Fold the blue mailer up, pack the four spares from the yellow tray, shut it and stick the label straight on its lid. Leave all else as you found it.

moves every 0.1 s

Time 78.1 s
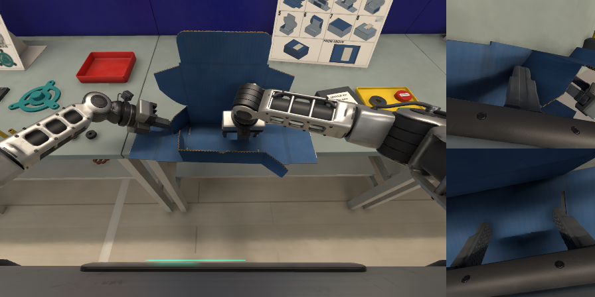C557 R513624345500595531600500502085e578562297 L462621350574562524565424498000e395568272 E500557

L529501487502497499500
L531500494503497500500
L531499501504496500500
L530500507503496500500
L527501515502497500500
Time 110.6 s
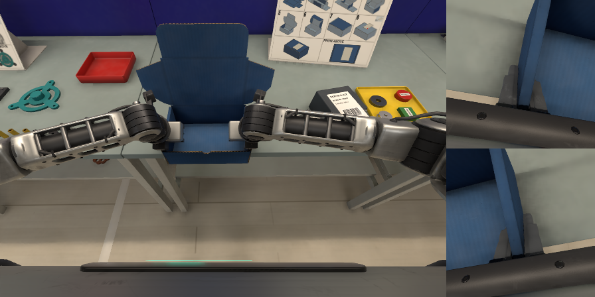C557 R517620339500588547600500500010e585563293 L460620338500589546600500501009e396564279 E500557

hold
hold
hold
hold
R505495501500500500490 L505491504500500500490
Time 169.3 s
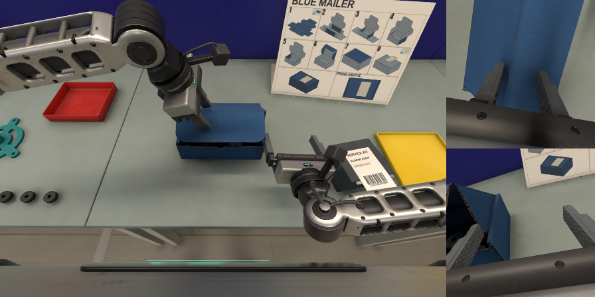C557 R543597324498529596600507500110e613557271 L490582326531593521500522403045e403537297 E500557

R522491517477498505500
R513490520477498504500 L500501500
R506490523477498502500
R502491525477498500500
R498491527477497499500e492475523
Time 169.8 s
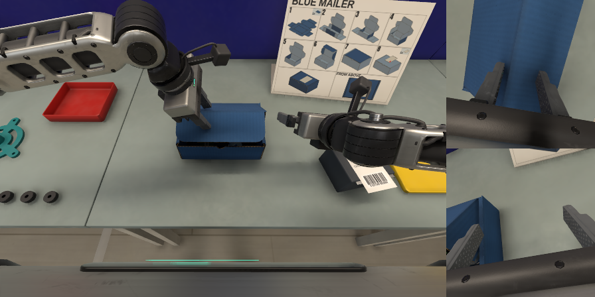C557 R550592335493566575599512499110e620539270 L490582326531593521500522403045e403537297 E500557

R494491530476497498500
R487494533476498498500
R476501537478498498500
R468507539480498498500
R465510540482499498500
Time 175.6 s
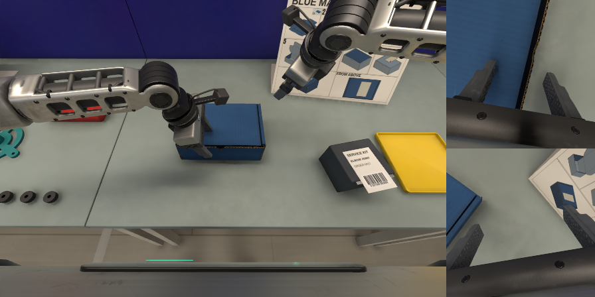C557 R545579357500583556557454568110e606524290 L490602323531594513501514401066e404546295 E500557

R511497495511484485500 L487472505497488496500e487480496
R512497495511484485500 L483484508495481495500e484491490
R512498496511484485500 L481492508495478494500e482499486
R511498496511485486500 L480495508495478494500
R511499495511485486500 L479496508495479494500
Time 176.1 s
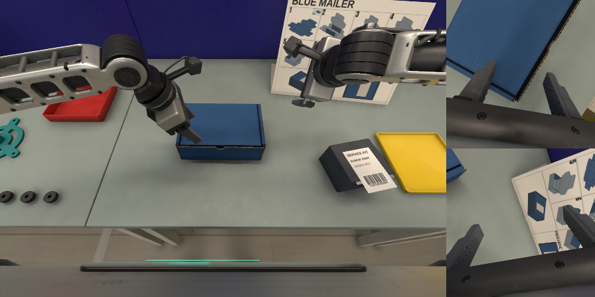C557 R551578354503569573519428567110e613524283 L481593326535592517535504406066e395542289 E500557

R510499495510485487500 L479496508495479494500
R506499497506491492500 L479495509495478494500
R502500499502497497500 L479494509495478494500
L478495509495479494500
L479496509495479495500
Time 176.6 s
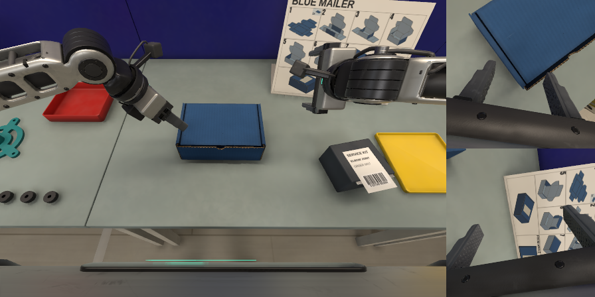C557 R554577353500561579500421561110e617525278 L470590331537590523567491426066e387541281 E500557

L479495509495478495500
L479495508495478494500
L479496507495479494500
L480496507495480495500
L487497505497488497500
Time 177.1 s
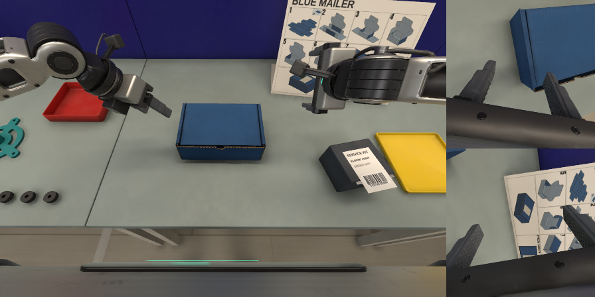C557 R554577353500561579500421561110e617525279 L458588335536589530590476464066e382539274 E500557

hold
hold
L501500500501500500500
hold
L500501500500500500500
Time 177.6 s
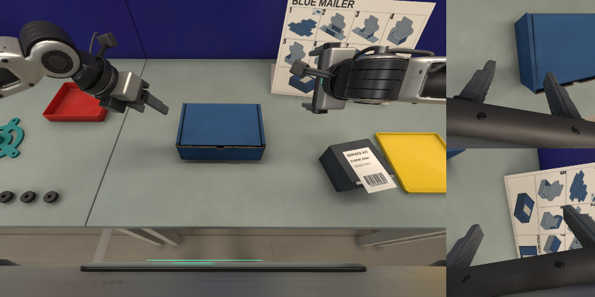C557 R554577353500561579500421561110e616525279 L456587336536588531591475467066e381539273 E500557

B499500499
L500500500 B494500489
B486500473
L501499499 B478501456
R502499498 B473502445
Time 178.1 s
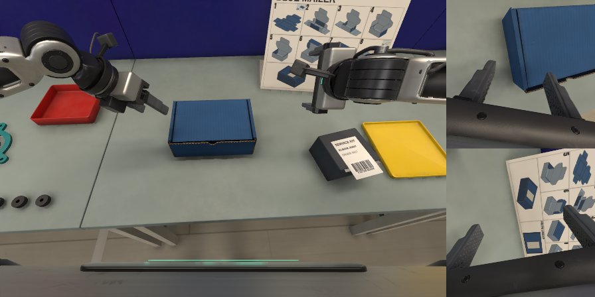C557 R554577353500561579500421561110e616525278 L456587336536588530591475467066e381539273 E500557

L501499500 B471502441
L500500500 B472501445
R500500500 L500500500 B477501455
B486500471
B495500489
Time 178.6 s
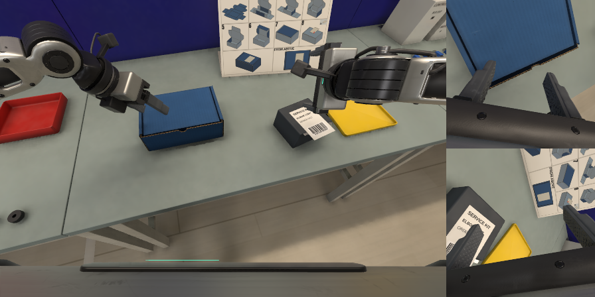C557 R554577353500561579500421561110e617525279 L457587336535588531591475467066e381539274 E500557

R498501503 L498501501
hold
hold
hold
hold
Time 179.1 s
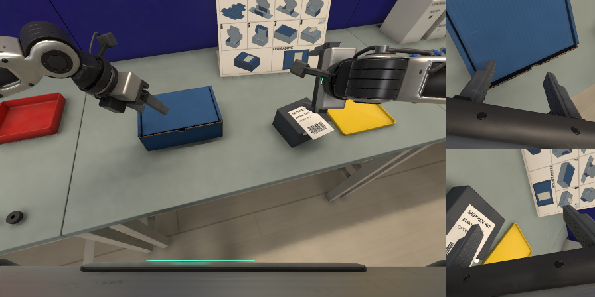C557 R554577353500561579500421561110e616525279 L456587336536588531591475467066e381539273 E500557

hold
R508511485506495501460
R517521470512490503460
R521525463513489504460
R519524463513489503460
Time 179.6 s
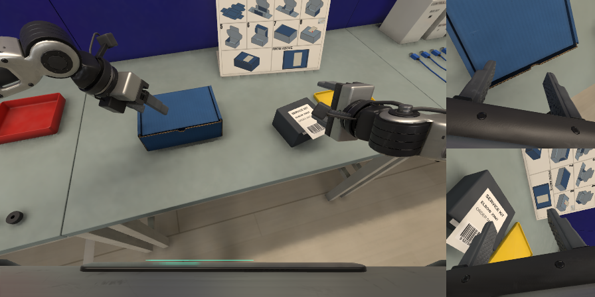C557 R561586341487547587496412547056e624531263 L456587336536588531591475467066e381539273 E500557

R516521467512490503460
R516518471511490502500
R516517473511491502500
R515518474511491502500
R513518475511491502500
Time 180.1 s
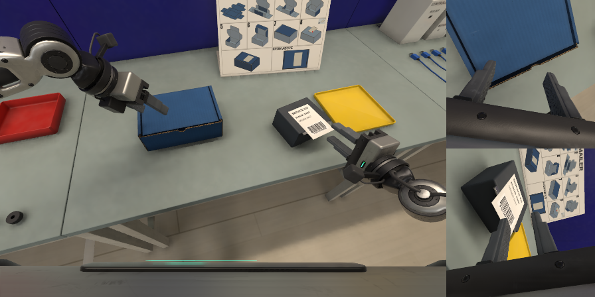C557 R570597325470527591493404527030e629532244 L456587336536588531591475467066e381539273 E500557

R511520488512489503500
R508523506513488504500
R503517511510491503500
R499506506
R499500501501499500500
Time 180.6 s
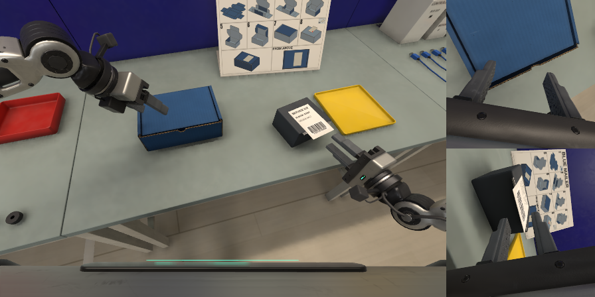C557 R573605325456512589495401511030e627538250 L456587336536588530591475467066e381539273 E500557

hold
hold
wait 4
R500499501
hold
R500500500
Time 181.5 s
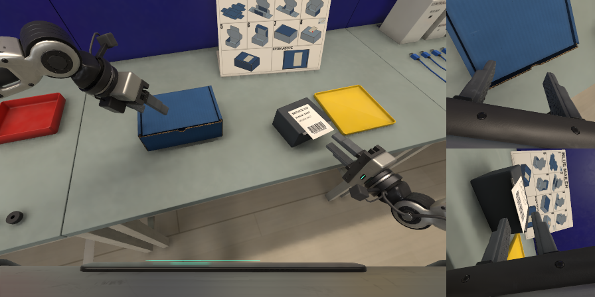C557 R573604326456511589495401510030e627538250 L456587336536588531591475467066e381539273 E500557

hold
R499501502
R494502510
R491503516
R491503517
R493503514
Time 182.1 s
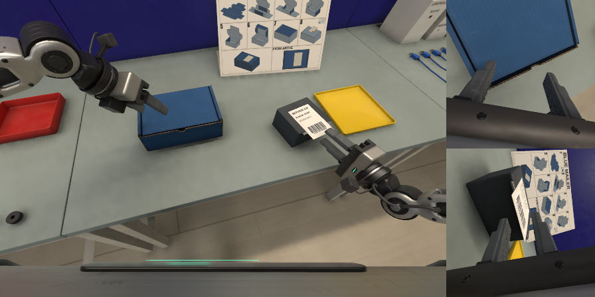C557 R570605331455511589495401510030e626540255 L456587336536588530591475467066e381539273 E500557

R495501510
R497500506
hold
hold
hold
R500500500
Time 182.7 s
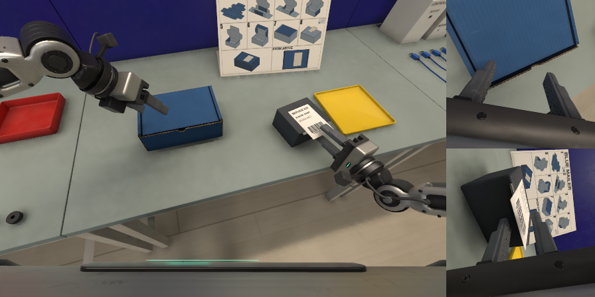C557 R568606334456511589495401510030e625542257 L456587336536588531591475467066e381539273 E500557

R500500500500500500470 L500500500500500500460
L500500500500500500460
L500500500500500500460
L500500500500500500474
hold
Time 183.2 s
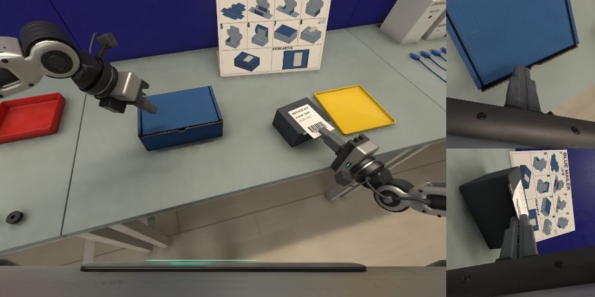C557 R568605335456511589495401510000e625542257 L456587336536588531591475467000e381539273 E500557

hold
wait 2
R500498499
R502487495
R499475492
R485473493500501500500
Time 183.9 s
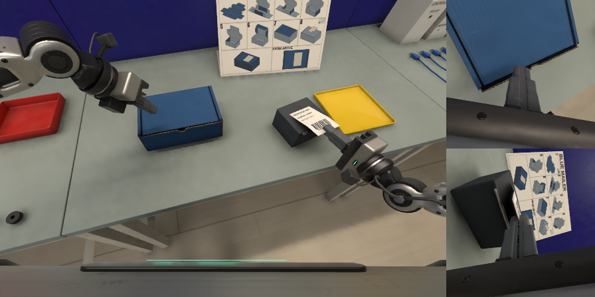C557 R567598332456512589495401510000e627538253 L456587336536588531591475467000e381539273 E500557

R469479499500502500500
R457488505500503500500
R450494508500503500500e485520534
R445497508500504500500e479524542
R443498508500504500500e472527544
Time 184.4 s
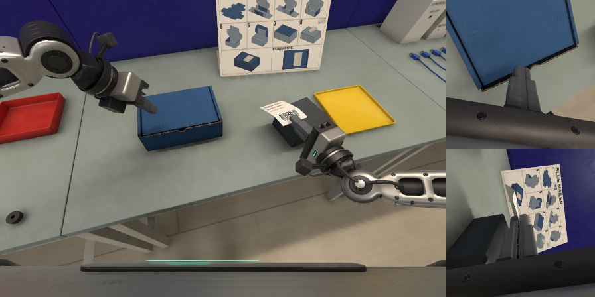C557 R541593335461511592496401511000e621545265 L456587336535588531591475467000e381539273 E500557

R444499508500503500500e467528542
R445497509500503499500e462527539 L500501503500498499500
R446497509500504499500e457525537 L498501512499493495500
R446497509500504500500e453523533 L496501520499488492500
R446498508500503500500e450522528 L495502522499485491500
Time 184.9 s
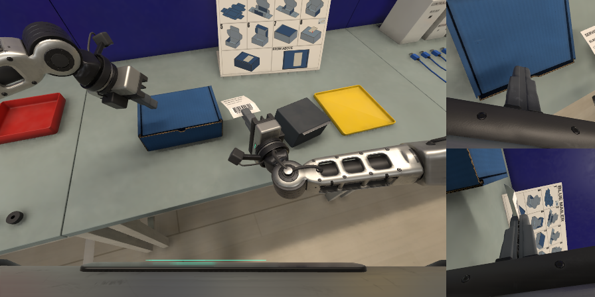C557 R511592340468512594496401511000e599559286 L455588342538586534592467479000e381540273 E500557

R445497508500503500500e447520524 L495502522499485491500
R445497509500504500500e445517520 L495503522499485491500
R446497509499504500500e444514515 L495503522499485490500
R447498508499503500500e444511510 L495503522498485490500
R451498506500503500500e448508505 L495502522498485491500
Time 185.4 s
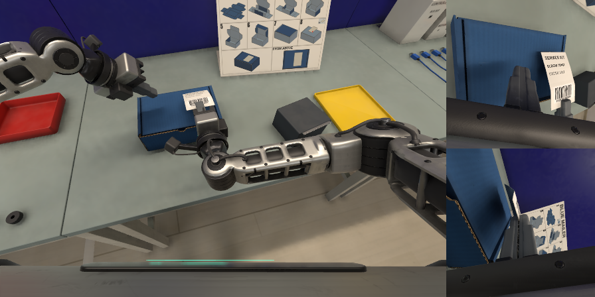C557 R481590345474512596497401512000e568568296 L453589354542580543586450507000e383543274 E500557

R464497505e461504502 L495502522499485491500
R478498503500501501500e477502501 L495503519500487492500
R491499502 L498502511500493496500
R498500501500500500500
hold
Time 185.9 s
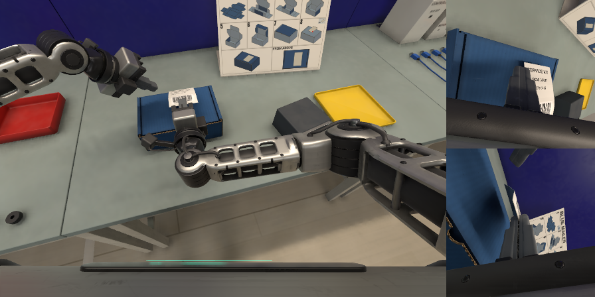C557 R472589346476512596497401512000e556569296 L451590361542576549580443520000e384545276 E500557

R500500499 L500500500500500500500
R500502500 L503501501
R501510501 L513506504
R501516501 L522511506
R500516500 L526513505
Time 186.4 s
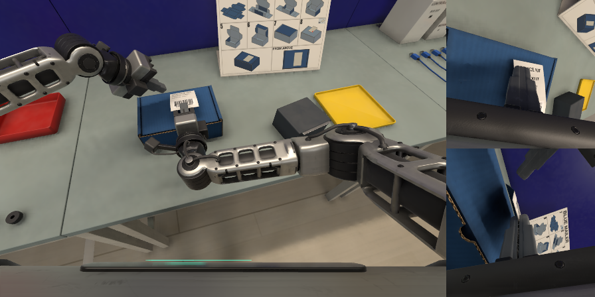C557 R473594346476512596497401512000e556571295 L458593363542576549580443520000e387547279 E500557

R500514499 L526512505
R500514498 L526511506
R500512498 L522512506
R500507499 L512515503
L503515500
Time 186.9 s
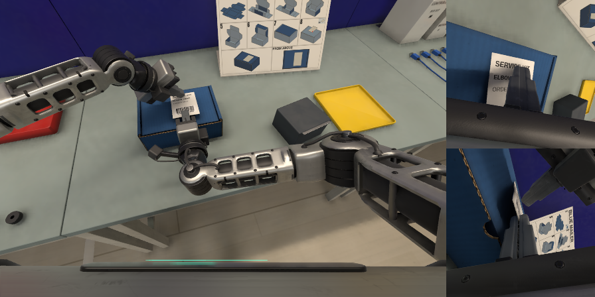C557 R473600346476512596497401511000e555573293 L468601365542576549580443520000e395552285 E500557

L500512499
L500508500
L500507500
hold
hold
R501498499500500500514
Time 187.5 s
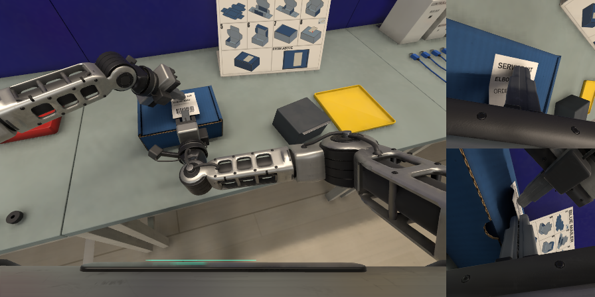C557 R473600346476512596497401512000e555573293 L468602365543576550579442520000e396554285 E500557

R502497496500500500509
R505496486
R511494477499499500500e513500499 L499505500
R521491478497495499500e531493503 L497499501
R534489492495493498500e547483506 L499493495
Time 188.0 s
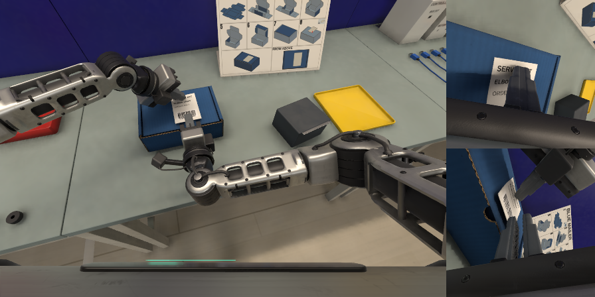C557 R478597339473514595496401513008e562572293 L468602365543576549579442520000e396554285 E500557

R540487500493491497500 L503492482
R542485504492491497500 L507496472
R543488510493493498500 L506507478e494501493
R542492515494496498500 L503513491
R542496519494498498500e540470491 L501509499
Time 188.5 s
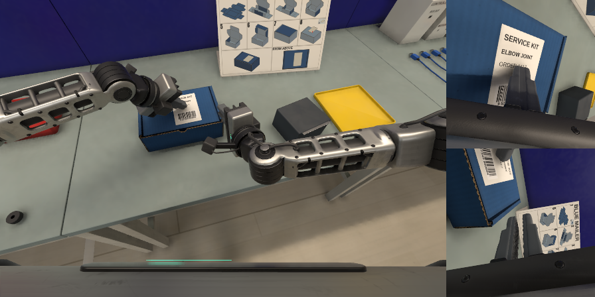C557 R501591342462528588489404525008e592558293 L470602356542576550580443520000e392554282 E500557

R542498520495499498500 L500504499
R542499521495500497500 L500497497
R538498521495500497500 L502490493
R523497514497500499500 L505489482
L507496472
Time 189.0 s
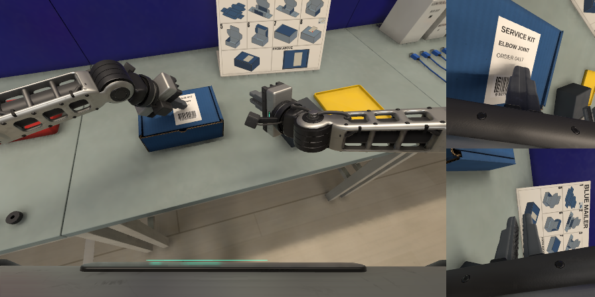C557 R520589352462537585485407534008e606546286 L471599351542576549580443520000e391553280 E500557

R500500500 L506508478
L502516491
L501512498
L501502500
L500492501
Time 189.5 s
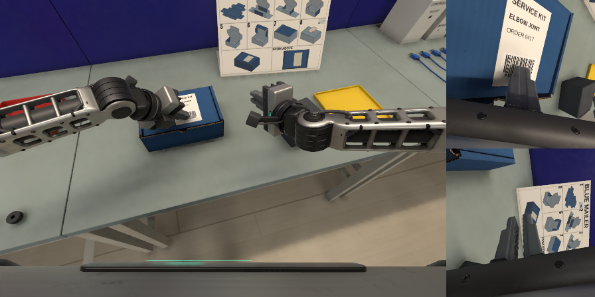C557 R520589352462537585485407534008e607546286 L473603346542576550579443520000e390555278 E500557

L500481501
L500483501
hold
hold
hold
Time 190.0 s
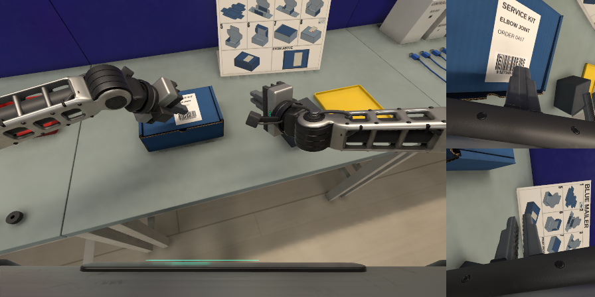C557 R520589352462537585485407534008e607546286 L473597346542576549580443520000e390553278 E500557

R500500500500500500540 L486488497500500500540
R500500500500500500540 L471477493499500501540
R500500500500500500535 L461478491498501503540e477474480
R500500500 L459485490497501505520e478474478
L458489489497501506500
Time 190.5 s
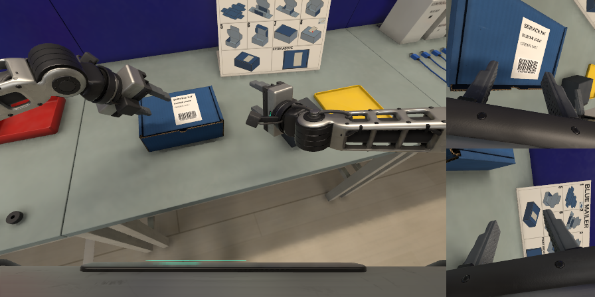C557 R520589352462537585485407534060e607546286 L455588341538580546583448521061e380543270 E500557

L456491489496501507500
L455491489496501507500
L455491489496501507500
L456491490496501507500
L460491491496501506500
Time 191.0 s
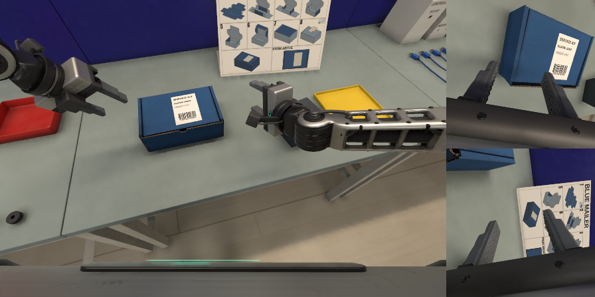C557 R520589352462537585485407534060e607546286 L431583335529587540589461522061e373534256 E500557

L476495494
hold
L500501500500500501500
hold
hold
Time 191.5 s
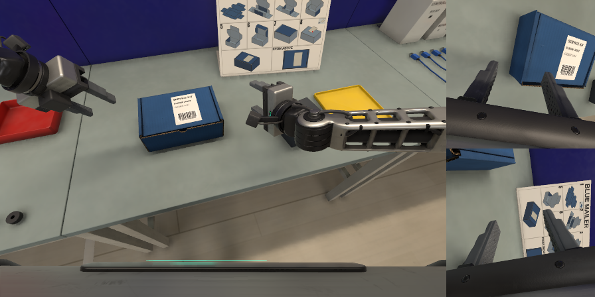C557 R520589352462537585485407534060e607546286 L427582334527588539590463522061e372532253 E500557

hold
hold
hold
hold
hold
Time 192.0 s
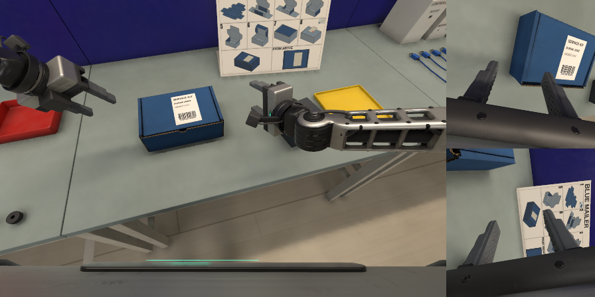C557 R520589352462537585485407534060e607546286 L427582334527588539590463522061e372532253 E500557

hold
hold
hold
hold
hold
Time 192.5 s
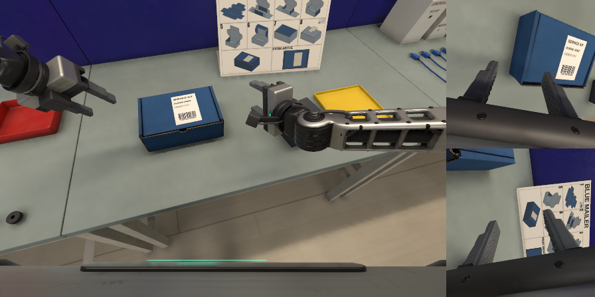C557 R520589352462537585485407534060e607546286 L427582334527588539590463522061e372532253 E500557

done
